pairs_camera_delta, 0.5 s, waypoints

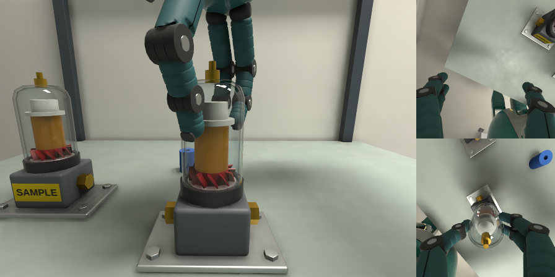R 3 -20 173, -1 98 21, 46 -18 87, 46, tips 0 -32 145, 12 31 146, -12 30 146. L -309 -27 52, 0 98 21, 91 -9 40, 126, tips 0 75 145, 12 -74 147, -12 -74 147. Base. Head -24 12. Camera 137, 0 -98 -21

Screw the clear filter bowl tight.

R: position x=+2 y=+0 z=+1 rotation rx=-0.4 ry=+59.3 rz=+12.5 grip=-15 thumb thumb_x=+0 thumb_y=+24 thumb_z=-8 index index_x=+0 index_y=-18 index_z=-5 middle middle_x=+0 middle_y=-18 middle_z=-5 | L: position x=+0 y=+0 z=+0 | base forward=+0 left=+0 turn_left=+0.0
